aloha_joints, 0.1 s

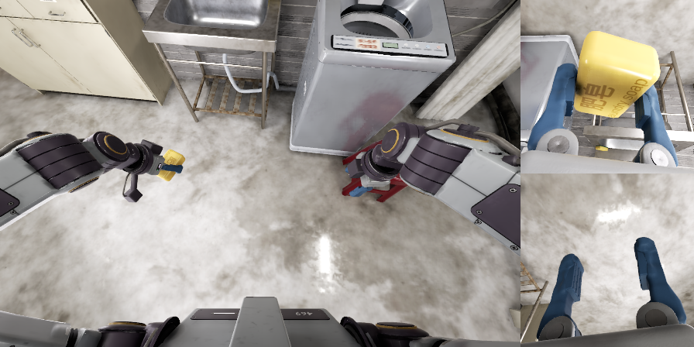R joints 165 14 12 114 27 -51 -103, 360 -242 979, 0 0 -100, -100 0 0, 48. L joints 155 41 27 112 44 -25 -52, 418 259 951, 31 -14 -94, 44 90 0, 53. Torso joints 382. Base. Head 0 69. Camera 216 -1 1399, 36 0 -93, 0 -100 0
[2.707, 0.712, 0.464, 1.960, 0.769, -0.442, -0.912, 0.73, 2.886, 0.247, 0.207, 1.984, 0.468, -0.890, -1.800, 0.67, 0.382, 0.000, 0.000, 0.000, 0.001, 1.200]

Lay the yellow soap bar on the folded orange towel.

[2.710, 0.715, 0.461, 1.956, 0.770, -0.445, -0.919, 0.56, 2.882, 0.244, 0.212, 1.981, 0.468, -0.890, -1.795, 0.67, 0.382, -0.001, -0.008, -0.011, 0.003, 1.200]
